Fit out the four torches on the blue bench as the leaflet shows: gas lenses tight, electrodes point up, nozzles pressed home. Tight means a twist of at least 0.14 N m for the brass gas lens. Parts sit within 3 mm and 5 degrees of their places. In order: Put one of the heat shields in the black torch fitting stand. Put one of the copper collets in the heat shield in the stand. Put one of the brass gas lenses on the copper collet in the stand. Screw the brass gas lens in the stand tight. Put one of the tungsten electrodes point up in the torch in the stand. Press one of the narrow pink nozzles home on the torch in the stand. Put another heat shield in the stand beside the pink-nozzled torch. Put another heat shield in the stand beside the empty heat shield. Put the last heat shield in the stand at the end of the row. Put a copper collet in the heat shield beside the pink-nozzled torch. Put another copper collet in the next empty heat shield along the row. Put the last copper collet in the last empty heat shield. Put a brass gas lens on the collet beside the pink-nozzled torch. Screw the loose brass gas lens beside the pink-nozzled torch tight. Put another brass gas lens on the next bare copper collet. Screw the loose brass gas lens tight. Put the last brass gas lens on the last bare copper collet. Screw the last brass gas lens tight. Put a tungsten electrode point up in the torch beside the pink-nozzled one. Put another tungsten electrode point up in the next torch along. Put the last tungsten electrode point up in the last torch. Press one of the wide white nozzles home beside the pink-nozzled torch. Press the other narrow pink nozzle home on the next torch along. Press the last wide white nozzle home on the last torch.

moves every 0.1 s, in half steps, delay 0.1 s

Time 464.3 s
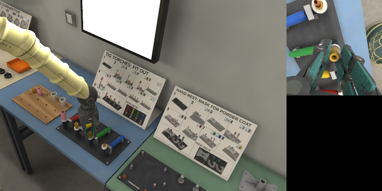C540 R459728443501600501409501459023e392577404

R498498501500440500500
R498500501500440500500
R500500500500440500500
R498500501499440498500
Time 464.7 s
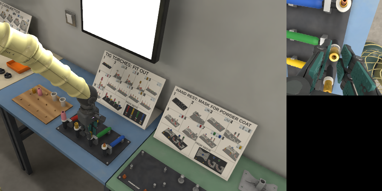C540 R459728443501600502437502422023e397577395

R498498501499440498500
R498500501500440500500
R500500500500440500500
R502500499498440501500
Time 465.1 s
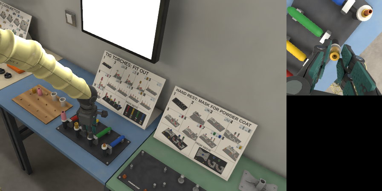C540 R459728443501600502479502402023e404579385

R500498500499440498500
R498500501499440498500
R498500501500440500500
R499500503500440500500
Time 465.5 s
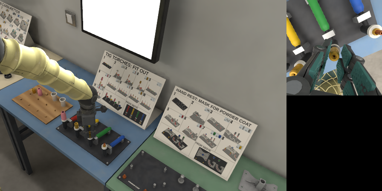C540 R459728443501600501525501403023e410582376

R500500500500440500500
R498498501499440498500
R500498500499440498500
R498500501498438501500
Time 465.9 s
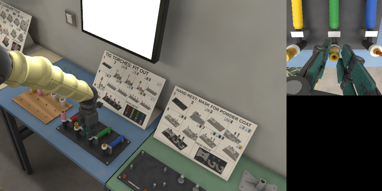C540 R459727443501600501565501424023e417586367

R500500500498438501500
R500500500500440500500
R497500499500442500500
R497500499499440498500
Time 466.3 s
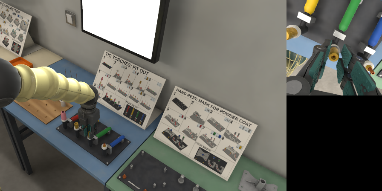C540 R459727443500600501593500462023e424592358

R498500501499440498500
R498500501500446500500
R498500501500468500500
R500500500
